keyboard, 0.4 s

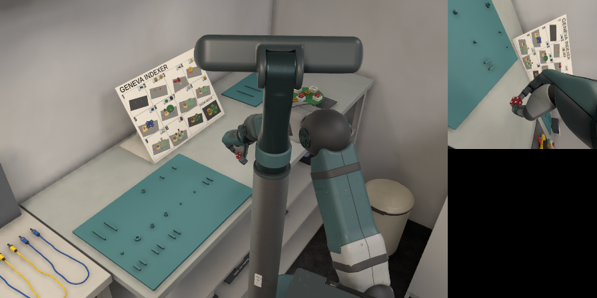R 46 849 1108, 27 90 34, -78 0 63, 6, tips 15 32 124, 16 61 125, 7 45 63. Base. Camera 960, 0 60 80, 100 1 0

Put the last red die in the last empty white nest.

> d5 r4 x6
